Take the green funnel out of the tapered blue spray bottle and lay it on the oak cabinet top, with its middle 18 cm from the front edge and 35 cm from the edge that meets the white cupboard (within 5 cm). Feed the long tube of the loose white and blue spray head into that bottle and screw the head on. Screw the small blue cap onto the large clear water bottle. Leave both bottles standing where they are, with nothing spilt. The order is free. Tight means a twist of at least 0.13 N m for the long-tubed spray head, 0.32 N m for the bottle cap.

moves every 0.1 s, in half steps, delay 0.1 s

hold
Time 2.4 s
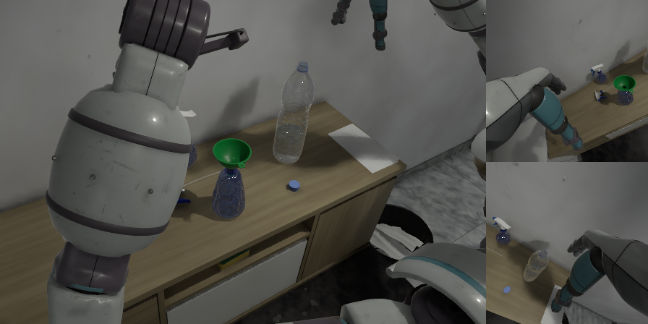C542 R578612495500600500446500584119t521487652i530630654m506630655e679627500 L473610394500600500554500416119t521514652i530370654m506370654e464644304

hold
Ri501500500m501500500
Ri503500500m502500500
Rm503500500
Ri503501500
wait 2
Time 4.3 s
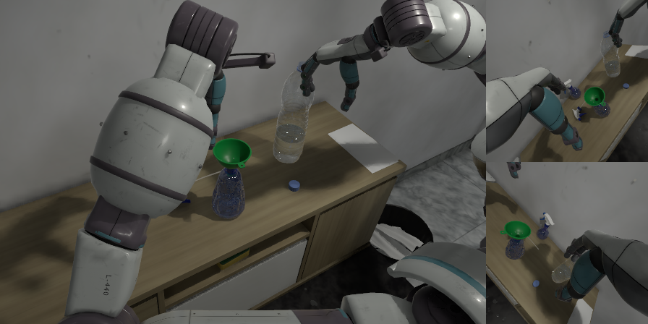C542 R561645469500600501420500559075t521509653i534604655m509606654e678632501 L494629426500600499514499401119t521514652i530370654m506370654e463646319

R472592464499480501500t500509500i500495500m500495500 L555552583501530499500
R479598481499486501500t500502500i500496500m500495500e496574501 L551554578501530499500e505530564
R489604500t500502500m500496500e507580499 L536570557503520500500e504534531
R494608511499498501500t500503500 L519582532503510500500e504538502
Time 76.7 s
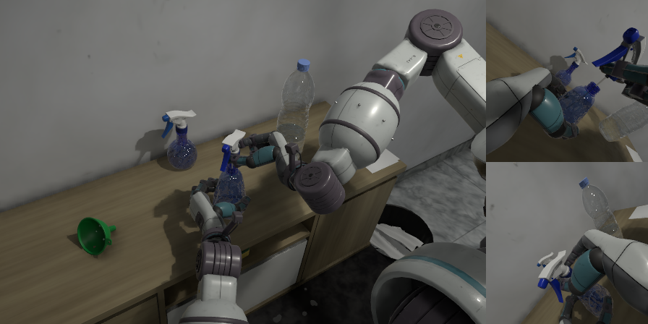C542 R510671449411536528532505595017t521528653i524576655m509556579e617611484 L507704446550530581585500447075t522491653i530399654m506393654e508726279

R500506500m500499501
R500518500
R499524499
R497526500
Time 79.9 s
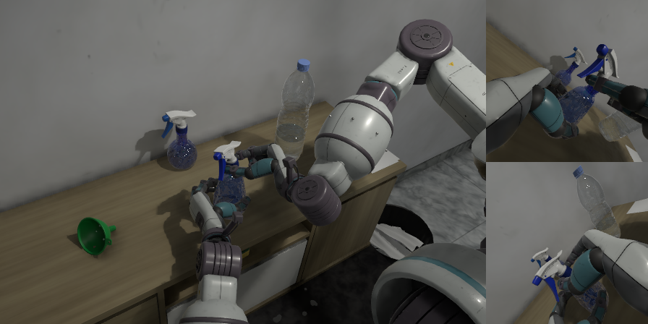C542 R509680449411536528532505595017t524528653i524575655m509556579e615618484 L507704446550530581585500447075t522491654i530399655m506393655e508726279

R503498503
R504498502501500501500
R504500499501500504500
R504504499505502509500e490500495
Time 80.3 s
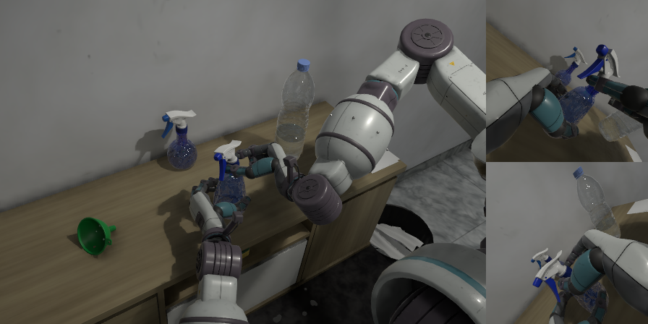C542 R510680449411536528532505595017t522528653i524575654m509556579e615617484 L507704446550530581585500447075t521491654i530399655m506393655e508726279

R504504499508502514500e482498489
R503506497511502520500e470486479 L497502500
R501506499512500522500t500512497i501490497e468484475
R501510499512500522500t501507499i500494499 Le492500500
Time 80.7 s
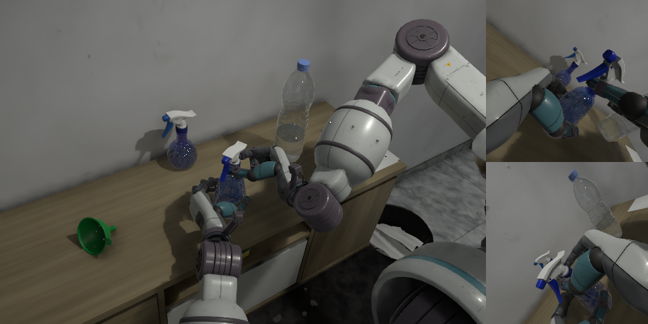C542 R511680449408523531532503595017t520529653i524575655m509556579e610615481 L507704446550530581585500447075t521491654i530399655m506393655e508726279

R501510499510502523500t502506499i500496499e468512483
R501504501511502520500t501508499i501494499e467496476 Le499488499
R501508501507502513500t501509498i502491497e472494479
R499506501t500506499i501494498e484494485
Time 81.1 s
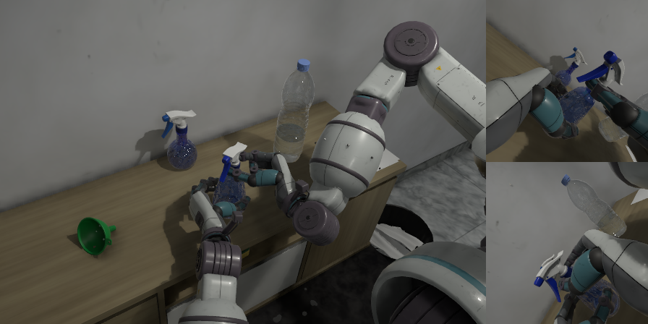C542 R511681449406509532532501595018t522528653i524576655m509556579e605616478 L507704446550530581585500447075t521491654i530399655m506393654e507725279

R497506503t499506499e493500495
Rt499507499e497500497
R500506503t498510498i500494498 Le499498501
Rt499511498i501492498
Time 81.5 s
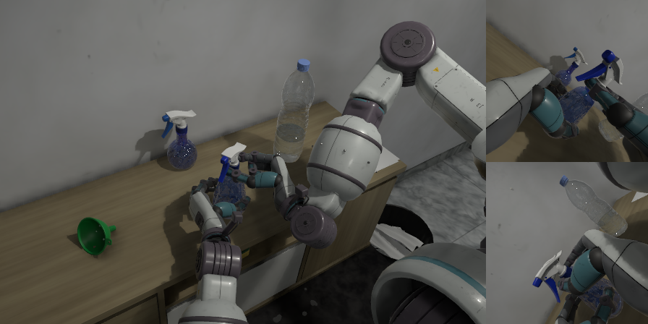C542 R510681449406506533533501594018t523527653i524575655m509556579e603615476 L507704446550530581585500447075t522491654i530399655m506393655e507726279

Rt497513498i501491498
R501506501t498514497i502490497
Rt498515497i502489497
hold
